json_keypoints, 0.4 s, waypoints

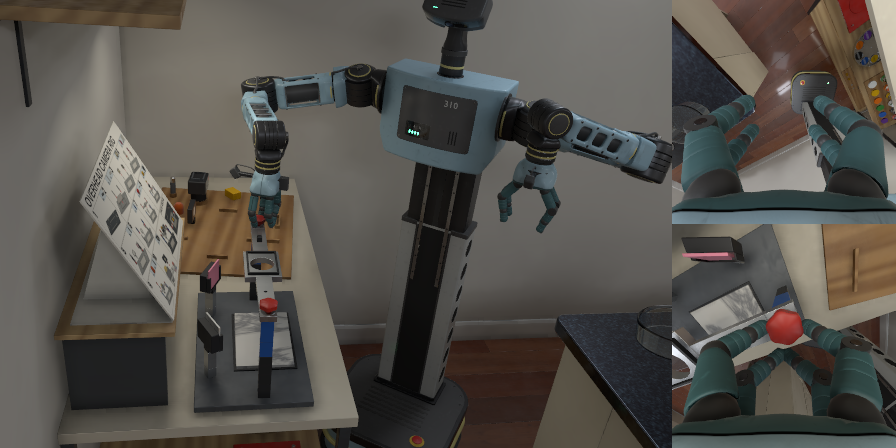R 459 -283 251, 0 -1 -100, -97 -25 0, 29, tips 18 -22 130, 19 24 131, -19 4 131, -19 -5 131. L 361 300 400, 0 0 -100, 0 -100 0, 60, tips 19 38 131, 19 -38 131, -19 -37 131, -19 38 131. Base. Camera 1647 449 978, -81 -37 -46, -45 89 9
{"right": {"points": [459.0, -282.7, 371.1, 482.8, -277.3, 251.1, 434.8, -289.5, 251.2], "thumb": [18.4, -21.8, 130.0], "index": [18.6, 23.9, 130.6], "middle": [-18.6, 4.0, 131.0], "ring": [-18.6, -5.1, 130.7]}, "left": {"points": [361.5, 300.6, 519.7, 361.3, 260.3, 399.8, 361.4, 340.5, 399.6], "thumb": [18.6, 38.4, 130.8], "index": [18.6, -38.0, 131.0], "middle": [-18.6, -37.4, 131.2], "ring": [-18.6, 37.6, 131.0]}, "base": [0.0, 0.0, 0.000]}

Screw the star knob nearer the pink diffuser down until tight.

{"right": {"points": [465.2, -282.8, 372.1, 482.4, -285.2, 252.1, 448.1, -281.0, 252.1], "thumb": [18.5, 6.9, 116.4], "index": [18.6, -20.9, 101.7], "middle": [-18.6, -36.9, 93.8], "ring": [-18.6, 35.5, 94.6]}, "left": {"points": [361.2, 300.8, 519.7, 361.2, 260.3, 399.9, 361.2, 340.6, 399.6], "thumb": [18.6, 38.7, 130.8], "index": [18.6, -37.3, 130.5], "middle": [-18.6, -37.7, 131.2], "ring": [-18.6, 38.0, 131.0]}, "base": [0.2, 0.1, 0.000]}
